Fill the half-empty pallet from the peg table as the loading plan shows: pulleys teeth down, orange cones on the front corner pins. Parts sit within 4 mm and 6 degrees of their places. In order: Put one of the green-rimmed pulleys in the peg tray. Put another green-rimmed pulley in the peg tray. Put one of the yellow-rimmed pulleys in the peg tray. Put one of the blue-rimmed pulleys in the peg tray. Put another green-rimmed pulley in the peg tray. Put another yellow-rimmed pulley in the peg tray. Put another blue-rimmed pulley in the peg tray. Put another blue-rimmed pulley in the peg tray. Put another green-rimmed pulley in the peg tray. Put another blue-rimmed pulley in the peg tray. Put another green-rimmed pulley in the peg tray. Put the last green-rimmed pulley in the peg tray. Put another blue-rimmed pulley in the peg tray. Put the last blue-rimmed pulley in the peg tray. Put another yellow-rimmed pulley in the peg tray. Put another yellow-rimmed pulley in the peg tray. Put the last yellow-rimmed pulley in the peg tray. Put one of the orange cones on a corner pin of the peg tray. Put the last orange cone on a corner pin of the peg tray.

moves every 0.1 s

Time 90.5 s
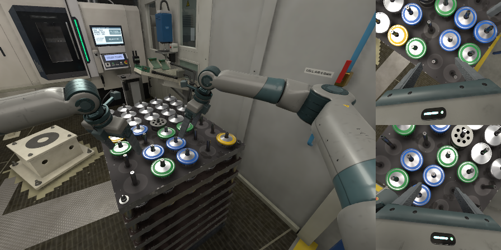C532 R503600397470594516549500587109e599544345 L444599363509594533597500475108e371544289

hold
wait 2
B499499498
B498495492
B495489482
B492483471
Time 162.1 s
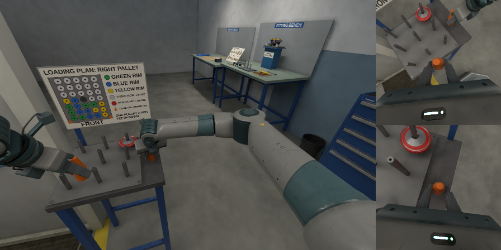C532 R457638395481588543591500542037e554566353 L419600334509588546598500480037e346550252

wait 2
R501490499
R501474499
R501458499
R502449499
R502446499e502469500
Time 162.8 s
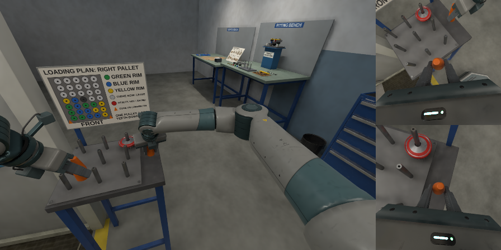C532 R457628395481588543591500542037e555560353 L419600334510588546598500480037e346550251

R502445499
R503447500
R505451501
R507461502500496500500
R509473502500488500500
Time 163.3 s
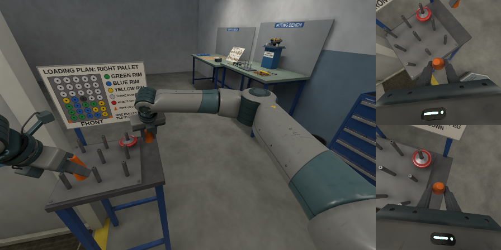C532 R458608395481588543591500542037e556548353 L419599334510588546598500480037e346550252

R513483503500481500500
R517490504500476501500e534499500
R525492507500475501500e538504500
R531493509500474501500e544505498
R539493511500474500500
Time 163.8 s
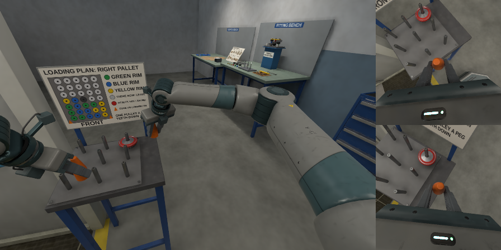C532 R465604397469588535574500567037e569549353 L419600334510588546598500480037e346550252

R546493513500474500500
R554493516500474500500
R561493518500474500500
R566494520500475500500
R569495521500476500500e541510489
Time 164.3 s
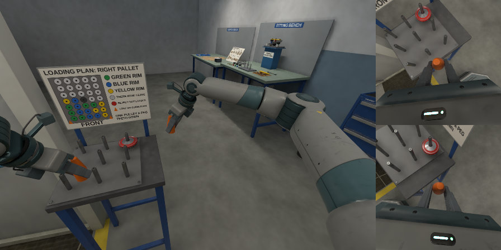C532 R486602404458588522546500589037e589552349 L419600334510588546598500480037e346550251

R570495522500478500500e534507490 L501499499
R571496522500479500500e528505491
R570496522500480500500e522505492
R570496522500481500500e518504492
R566496521501484500500
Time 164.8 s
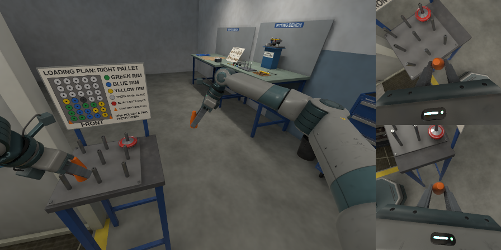C532 R514600413453588508518501598037e602555345 L419600334509588546598500480037e346550251

R558497518501486500500 L501499498
R543498512501490499500
R525498507500494499500
hold
hold
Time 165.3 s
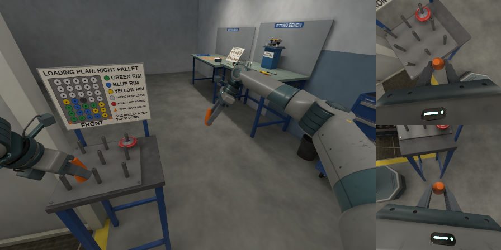C532 R530600419453588502505500600037e604556344 L419600334509588546598500480037e346551251

hold
hold
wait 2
R499499498 L499499499
hold
hold
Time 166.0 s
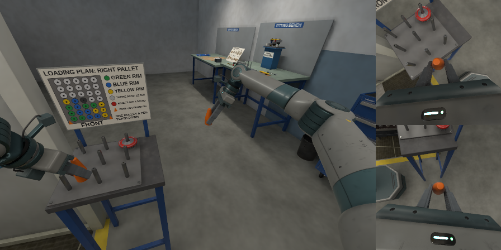C532 R530600419453588502505500600037e604555344 L419600334509588546598500480037e346551251

hold
hold
B500501502
B501506508
B502513517
B502520527
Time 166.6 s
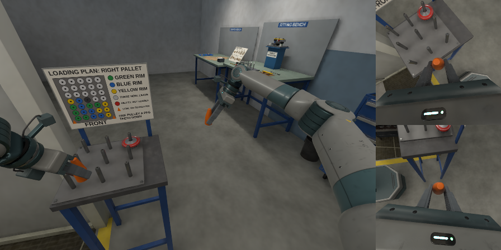C532 R529600419453588502505500600037e602556344 L418600334509589546598501480037e344551251

L496500498 B503527537
B503533546
B504539554
B503544561
B504549567
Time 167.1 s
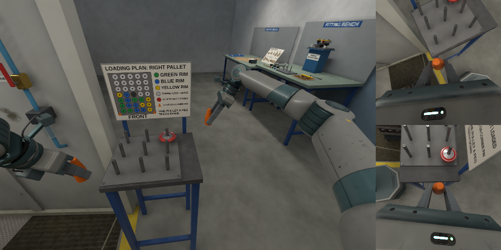C532 R529600419453588502505500600037e603555344 L419600334509588546598500480037e345551251

B503553573
B504556578
B503559582
B504560585
B503562586
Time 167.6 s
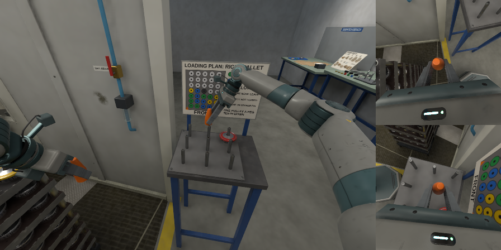C533 R530600418453588502505501600037e604555344 L419600333509588546598500480037e346550250

B504562586
B503561585
B504559584
R501499498 B503558580
L501498498500499500500 B504555576
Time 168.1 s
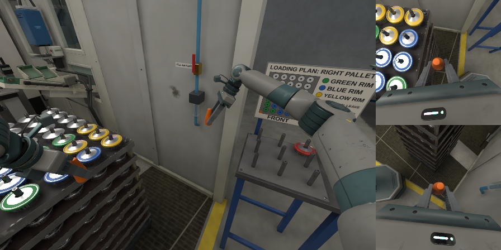C532 R530600418453588502505500600037e604555344 L419600333510588546598500480037e346550251

B503551570
B504546565
B503541557
B503535550
B503529541
